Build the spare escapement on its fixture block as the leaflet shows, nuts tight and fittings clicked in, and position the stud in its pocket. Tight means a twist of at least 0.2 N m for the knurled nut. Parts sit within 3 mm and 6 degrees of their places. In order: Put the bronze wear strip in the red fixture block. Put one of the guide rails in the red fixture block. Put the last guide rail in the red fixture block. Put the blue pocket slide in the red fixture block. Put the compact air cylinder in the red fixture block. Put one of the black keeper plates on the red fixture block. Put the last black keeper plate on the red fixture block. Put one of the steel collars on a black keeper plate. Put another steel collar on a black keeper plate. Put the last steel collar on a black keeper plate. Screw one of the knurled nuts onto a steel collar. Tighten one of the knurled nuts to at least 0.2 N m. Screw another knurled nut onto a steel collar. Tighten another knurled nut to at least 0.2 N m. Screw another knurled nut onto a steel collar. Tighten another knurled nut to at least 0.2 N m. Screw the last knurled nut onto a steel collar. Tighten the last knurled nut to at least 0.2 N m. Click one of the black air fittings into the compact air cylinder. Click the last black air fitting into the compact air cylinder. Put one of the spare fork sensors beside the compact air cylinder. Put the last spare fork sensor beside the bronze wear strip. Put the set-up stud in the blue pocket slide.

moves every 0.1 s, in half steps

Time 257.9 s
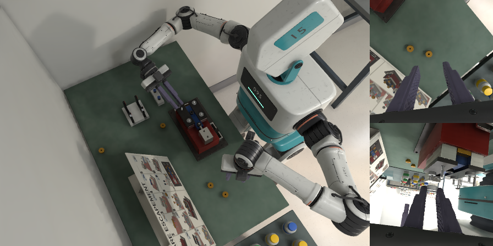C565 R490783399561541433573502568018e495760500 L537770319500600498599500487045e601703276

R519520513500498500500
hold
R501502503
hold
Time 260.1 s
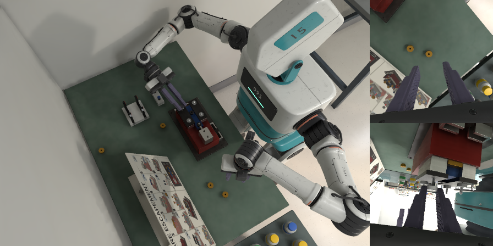C565 R493790401562541433573502569018e497760502 L537770319500600498599500487045e601703276

R500510500
R500510500
R500510500
R500510500
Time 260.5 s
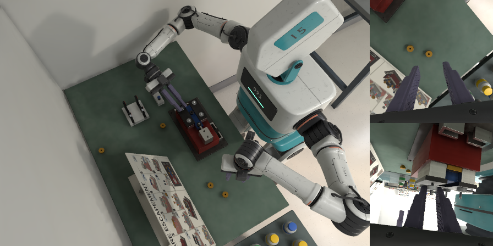C565 R493792401562541433572502569018e497761501 L537770319500600498599500487045e601703276

R498510499
R498508499
R500504500
R500502500
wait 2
R500502500500502500516
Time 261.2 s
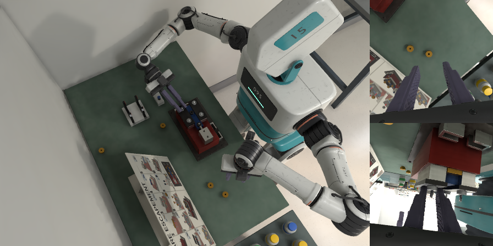C565 R493793400562541433573502569018e497762501 L537770319500600498599500487045e601703276

hold
hold
hold
hold
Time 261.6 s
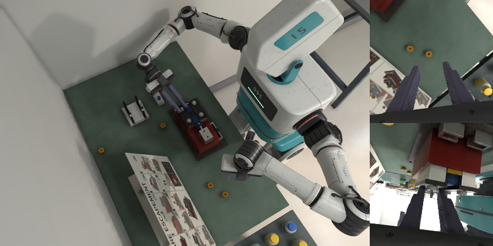C565 R492793400562541433573502568034e497762502 L537770319500600498599500487045e601703276

hold
hold
hold
R497482503503500503500 L500506500
R491462508508498507500 L498512499
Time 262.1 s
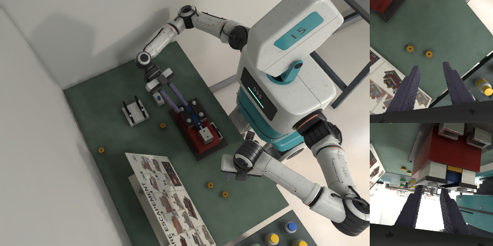C565 R492790401561543434573502568034e497761502 L537771319500600498599500487045e601703276

R480446508513496513500 L498518499500498500500
R471444505516492516500 L501524498
R465460497519486519500e456488454 L499526497500498500500
R459482489520482521500 L499524497
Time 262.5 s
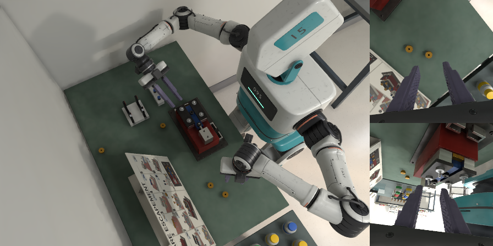C565 R485781401559559445567502574034e491757496 L537776318500600498599500488045e600705275

R454498485518480523500 L499524497500498500500
R455504483518478523510 L496524499
R456508481517478525500 L496524499500498500500
R454508479515478526500 L499526497
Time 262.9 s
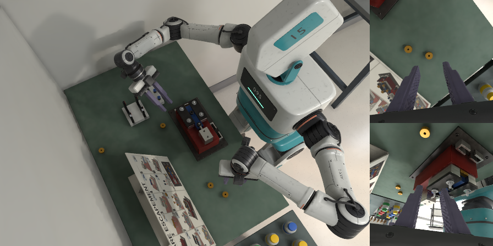C565 R477782398556574461555502583034e481756480 L536781318500600498599500490045e599707274

R452508480515478526500e469464433 L499526497502498501500
R451506482515478526500e475448443 L499524497
R451506482512478527500e479444449 L499524497500498500500
R451508482511478529500e484450453 L499524497
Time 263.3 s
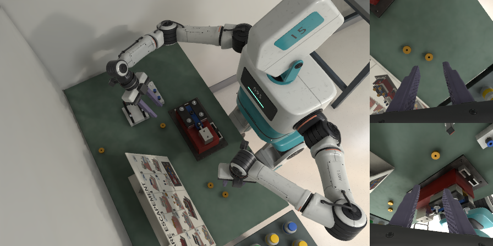C565 R465784394543588481537502593044e475746466 L536787317500600498600500491045e598708273

R451508482510478528500e489456456 L497524497500498500500
R450508479510478528500e494458456 L497524497
R451506477507478530500 L499524497500498500500
R451504477505478529500 L501524498
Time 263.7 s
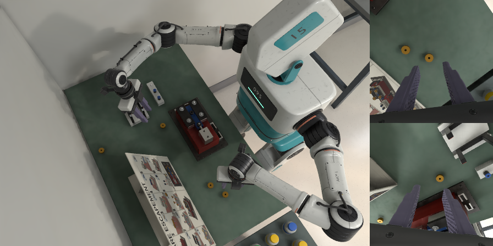C565 R454786389526596493520502598044e473737455 L536793317501600499600499493045e597710273

R449504477505480529500 L499524497499498502500
R447504476504480531500 L496522499
R447504476503478530500 L498524499500498500500
R447504476501476530500 L499524497
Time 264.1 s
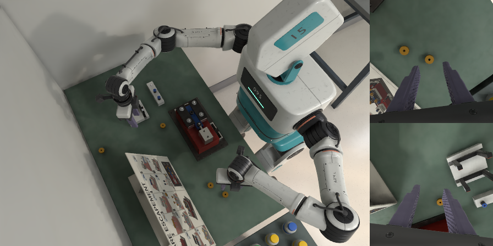C565 R442788385505600498503502600044e473734448 L535798317500600498600500494045e595713272

R447508476501476530500e501488485 L497524497500498500500
R446510474499476529500 L498524499
R442516472498476527500 L498524499500498500500
R440522472496476526500 L496524499
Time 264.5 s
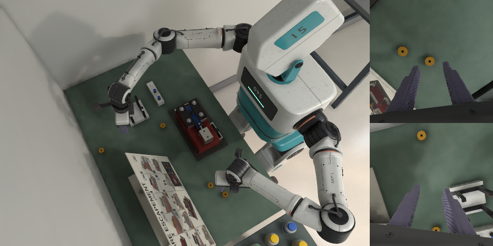C565 R429791379484599496483501599044e473733444 L535804316500600499600500495045e594714272

R436526470494474525500 L496524499500498500500
R433528467494472525500 L498522499
R433532467494474525500 L499524497502498501500
R435532466492474523500 L499524497500496500500
